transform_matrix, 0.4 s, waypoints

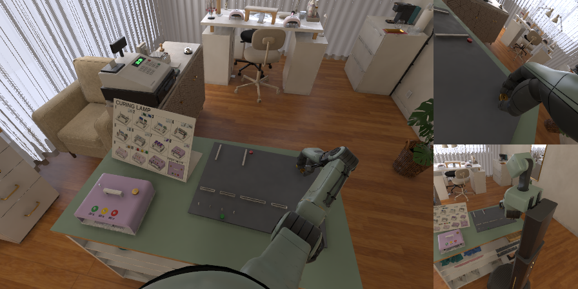R 619 -500 48, 3 0 -100, 99 -10 3, 17, tips 20 38 149, 31 75 150, 8 75 150, -14 52 67. Base. Camera 110 -14 816, 69 -11 -72, -16 -99 0
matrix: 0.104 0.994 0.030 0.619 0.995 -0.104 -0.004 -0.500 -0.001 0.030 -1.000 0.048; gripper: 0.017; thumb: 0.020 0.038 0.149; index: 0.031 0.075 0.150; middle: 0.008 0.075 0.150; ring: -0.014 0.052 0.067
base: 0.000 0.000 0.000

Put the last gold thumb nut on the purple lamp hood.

matrix: 0.104 0.994 0.028 0.623 0.995 -0.104 -0.003 -0.381 0.000 0.028 -1.000 0.121; gripper: 0.003; thumb: 0.019 0.048 0.146; index: 0.030 0.071 0.148; middle: 0.008 0.070 0.148
